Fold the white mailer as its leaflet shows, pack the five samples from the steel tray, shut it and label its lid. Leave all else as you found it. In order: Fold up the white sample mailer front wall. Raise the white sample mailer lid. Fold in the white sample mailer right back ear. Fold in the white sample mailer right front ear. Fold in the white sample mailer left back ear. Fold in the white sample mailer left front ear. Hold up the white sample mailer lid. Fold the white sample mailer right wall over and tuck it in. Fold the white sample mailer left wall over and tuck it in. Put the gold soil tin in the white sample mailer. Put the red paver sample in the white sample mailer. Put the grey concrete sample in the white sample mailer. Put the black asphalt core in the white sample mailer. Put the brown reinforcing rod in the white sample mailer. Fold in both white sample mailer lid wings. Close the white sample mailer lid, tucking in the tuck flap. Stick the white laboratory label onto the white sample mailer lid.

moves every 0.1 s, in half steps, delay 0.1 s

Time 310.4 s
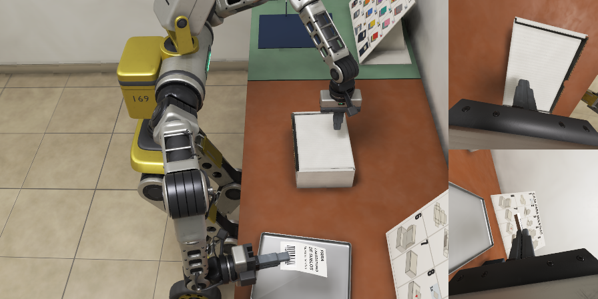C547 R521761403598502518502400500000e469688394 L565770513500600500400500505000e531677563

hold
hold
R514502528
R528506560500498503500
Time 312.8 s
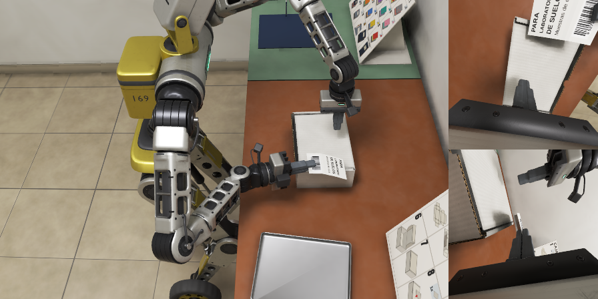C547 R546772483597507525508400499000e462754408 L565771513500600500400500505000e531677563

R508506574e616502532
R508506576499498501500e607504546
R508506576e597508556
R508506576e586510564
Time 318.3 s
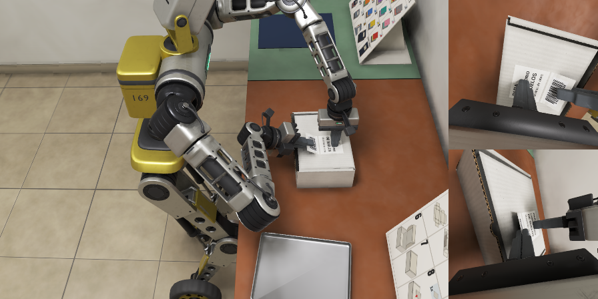C547 R547782509584548523550413499000e503746425 L564784509500600501400500503000e535691562

L500506500
hold
L500508500
hold
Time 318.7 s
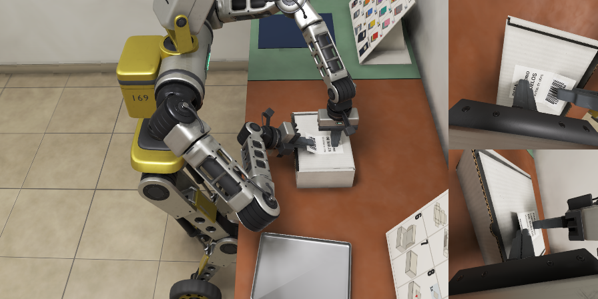C547 R547782509584548523550413499000e503746425 L564785509500600501400500503000e535691562

hold
hold
R503498500500500500514
R501496499500500500508
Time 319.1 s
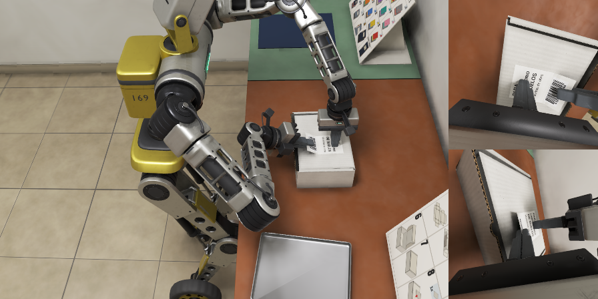C547 R548781509585547523549413498013e504746425 L564785509500600501400500503000e535691562

R489502497500500500500
R482496496500500497500
R479488493499500493500
R479488493499500490500e500496497 L500506500
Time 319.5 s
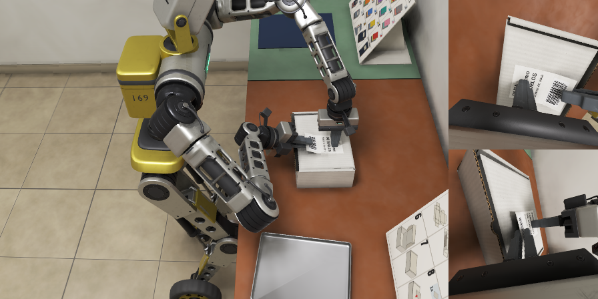C547 R544780508586545523547412499006e502747424 L564785509500600500400500503000e535691562

R479486484500500486500e504490493
R479484476500500483509e494490483 L500508500
R475480455499500482500e473488462
R473476436500500480519e458478443
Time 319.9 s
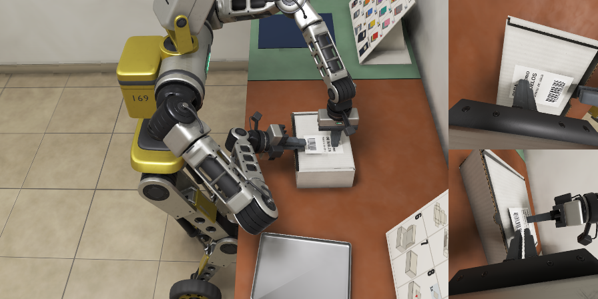C547 R539776502591535523536407499006e500744419 L564785509500600500400500503000e535691562

R476478425500500483500
R483482424500500486530 L500506500
R493484422499500487500
R499486419500500489530 L500508500
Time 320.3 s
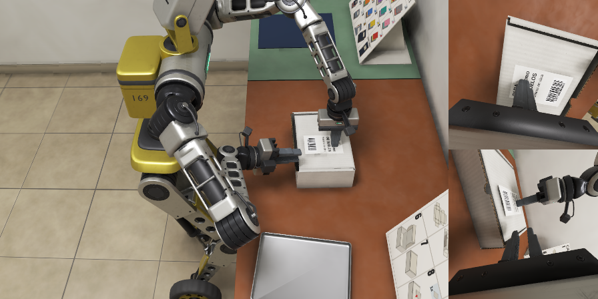C547 R535772486594524523525403500036e488736405 L564785509500600500400500503000e535691563

R500486418500500489500
R499488419500500489511
R500488418500500489500
R499488417500500492511
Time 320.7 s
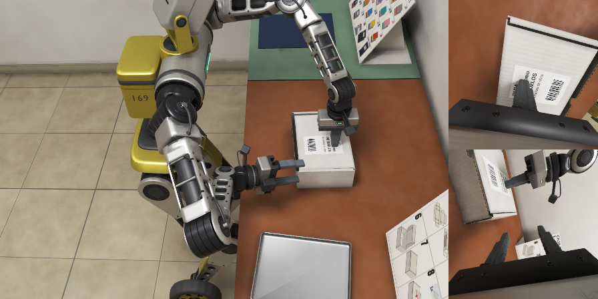C547 R535769466596515523516401500070e471723394 L564785509500600500400500503000e535691562

R498488418500500492500
R499490425500500492500
R502494453500500494500
hold
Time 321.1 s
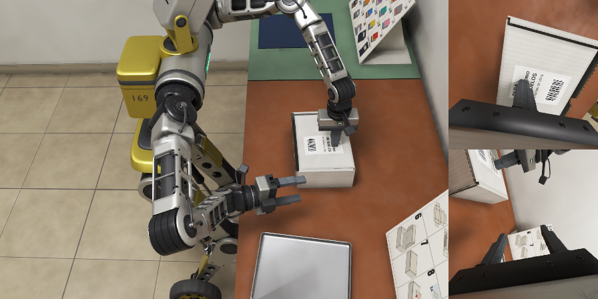C547 R534767453597511524511401500070e457714391 L564785509500600501400500503000e535691562

R501500499
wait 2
L496506501
L489506503
L480506503
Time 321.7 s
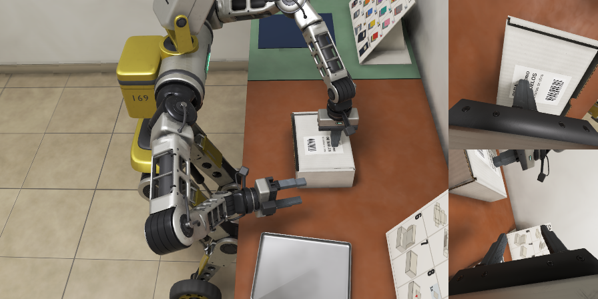C547 R534767453597511523511401500070e457714391 L564785509501600500400501503000e535690563

R500500500 L473506501
L472506503
L470508501
L469508503
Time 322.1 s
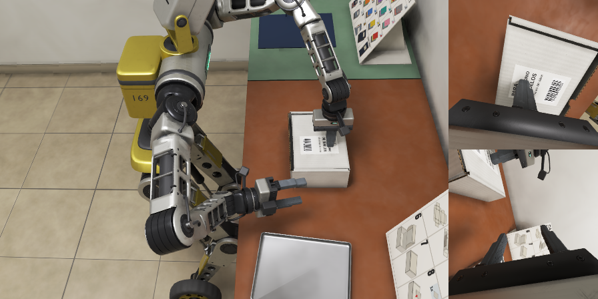C547 R534767453597511523511401500070e457714391 L559785509501600500400501503000e535688563

L469506503
L469506503
L469508503
L469506503
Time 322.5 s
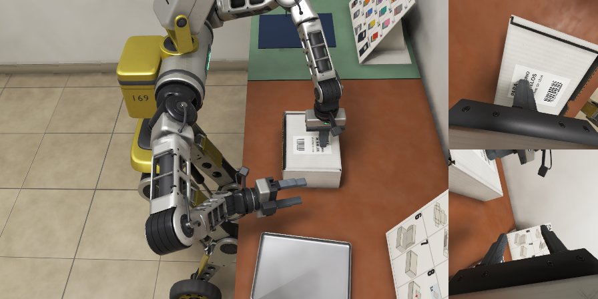C547 R534767453597511523511401500070e457714391 L554785509501600500400501503000e534686563

L469506503
L469508503
L469506503
L470506504
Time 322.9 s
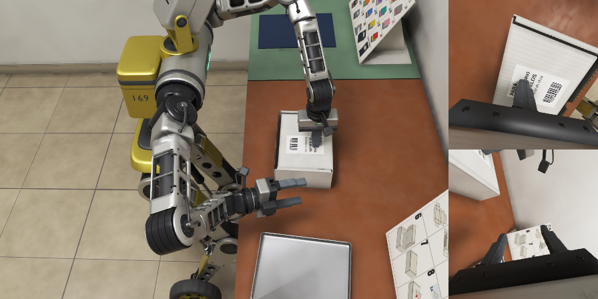C547 R534767453597511523511401500070e457714391 L549785509501600500400501503000e533684563

L476506504
hold
L492506503
hold
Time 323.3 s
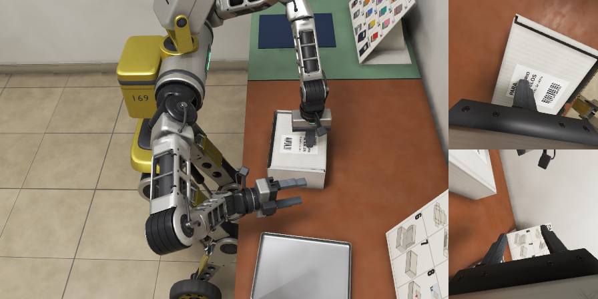C547 R534767453597511523511401500070e457714391 L545785510501600500400501503000e533683563

hold
L493496501501504501500
L486488503500510503500
L473488507500518503500
L459496510500522503500
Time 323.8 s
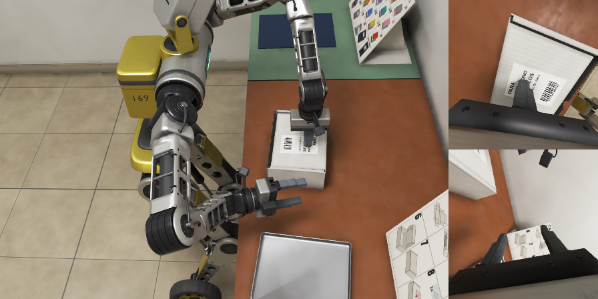C547 R534767453597511523511401500070e457714391 L543783510500600500400500508000e533681564

L465506507500516500500
L480510503500506500500
L494508500
L499504501
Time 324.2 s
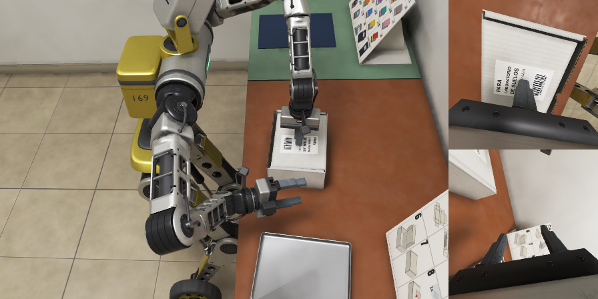C547 R534767453597511523511401500070e457714391 L537784511499600500402499517000e532680564

hold
hold
hold
L500504500
L500508500
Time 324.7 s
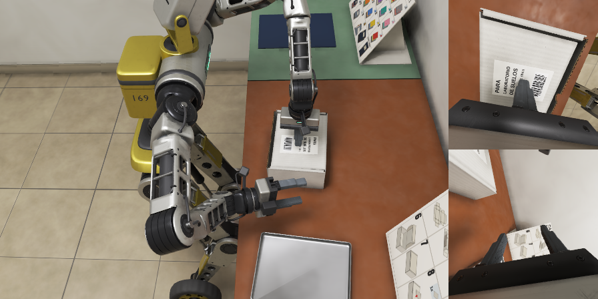C547 R534767453597511523511401500070e457714391 L537785511499600500401499517000e533681564

L500508500
L500510500
hold
hold
hold
L500508500
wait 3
L497496500500504500500
L490486501500510500500
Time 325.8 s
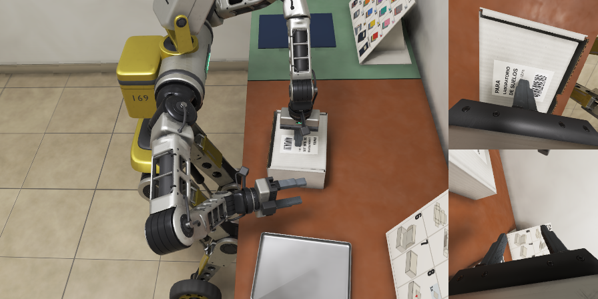C547 R534767453597511523511401500070e457714391 L537785511499600500402499517000e533681564

L469486503500516500500
L453494504499518499500
L460506503500512500500
L479510501
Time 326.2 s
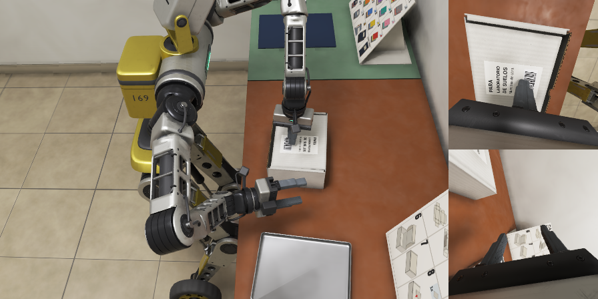C547 R534767453597511523511401500070e457714391 L530783512500600500404500528000e531678564

L492510503500500500500
hold
L500500500
hold
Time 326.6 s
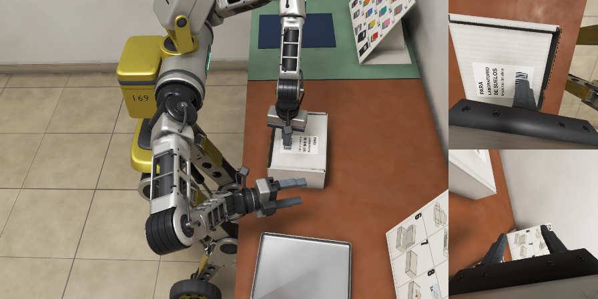C547 R534767453597511523511401500070e457714391 L528784512500600500404500529000e531678563

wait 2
L500502500
L500506500
L500508500
L500508500
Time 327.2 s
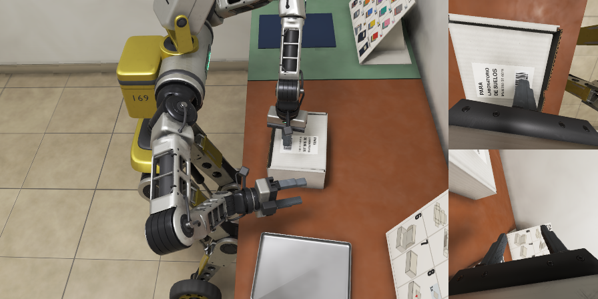C547 R534767453597511523511401500070e457714391 L528785512500600500404500529000e531678563

L500508500
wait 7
L500490500
L501470501500500500514
L506450506500502500500
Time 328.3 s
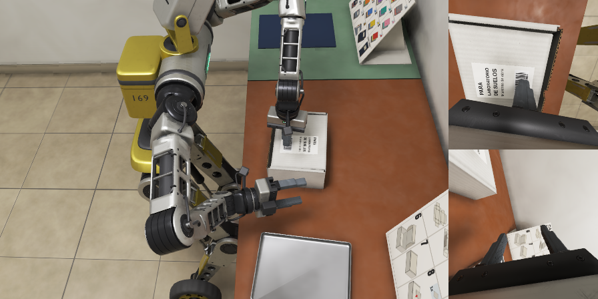C547 R534767453597511523511401500070e457714391 L528783512500600500404500529002e531677564

L510442513500502500521
L514438517500504500500
L517436520500504500521
L521434521500504500500
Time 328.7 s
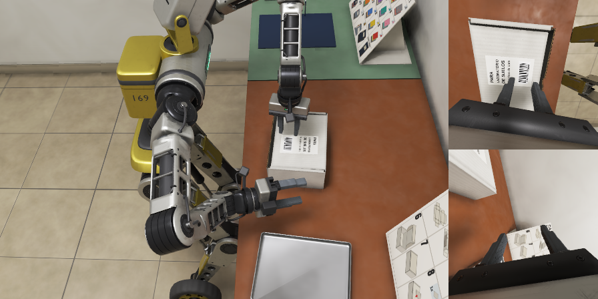C547 R534767453597511523511401500070e457714391 L531771515500600500405500531050e529670573

L521434521501504501522e483472545
L518434521501504501500e481472541
L517434520500504500521e481476541
L518434521500504500500e480480539
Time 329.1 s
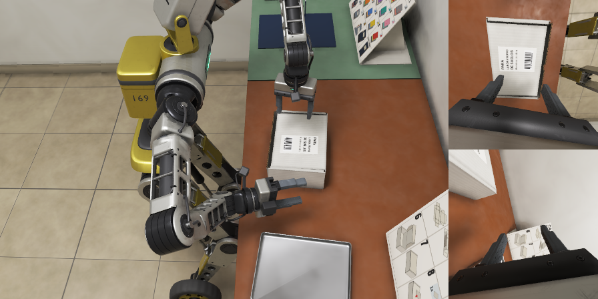C547 R534767453597511523511401500070e457714391 L535756520500600500406500534093e525664583

L518440521500504500500e483484534
L511462511e489490520
hold
L500500500
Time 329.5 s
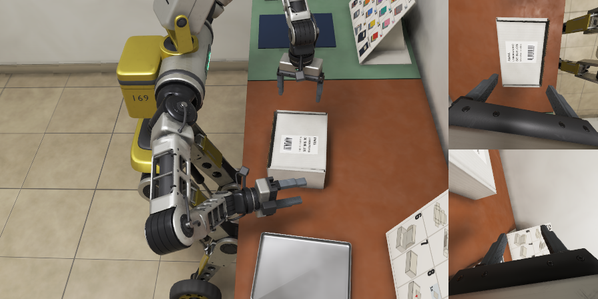C547 R534767453597511523511401500070e457714391 L538746523500600500407500536100e522662588

hold
hold
hold
hold
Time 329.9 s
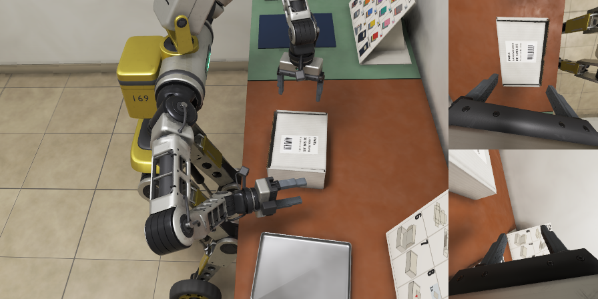C547 R534767453597511523511401500070e457714391 L538746523500600500407500536100e522662588

hold
hold
hold
hold
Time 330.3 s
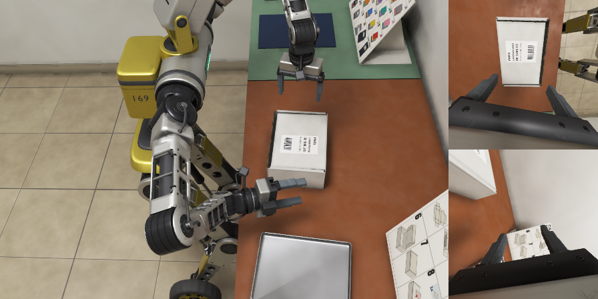C547 R534767453597511523511401500070e457714391 L538746523500600500407500536100e522662588

done
